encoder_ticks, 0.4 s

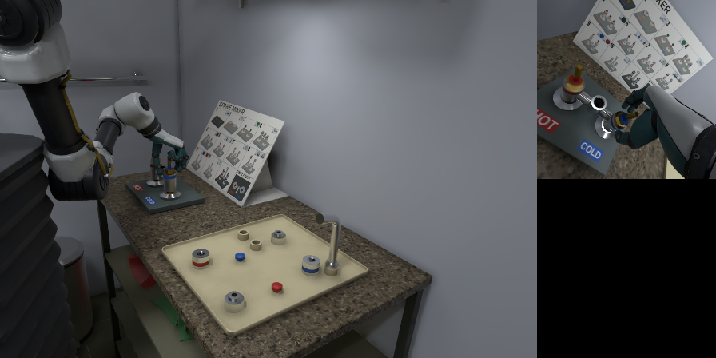R joints 17 2 90 -27 -85 53, 493 -329 114, -1 1 -100, 56 -83 -1, 44, tips 16 17 124, 24 77 125, 6 76 126, -10 40 62, -22 40 56. Torso joints 460. Base. Camera -626 -467 512, 92 -14 -36, -13 -99 5
2236,2076,3073,1737,1083,2648,44,16,17,124,24,77,125,6,76,126,-10,40,62,-22,40,56,460,0,0,2048

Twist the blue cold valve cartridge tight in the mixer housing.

2157,2252,3204,2212,1210,2123,44,16,17,124,24,76,125,6,77,126,-10,40,66,-21,39,60,460,0,0,2048
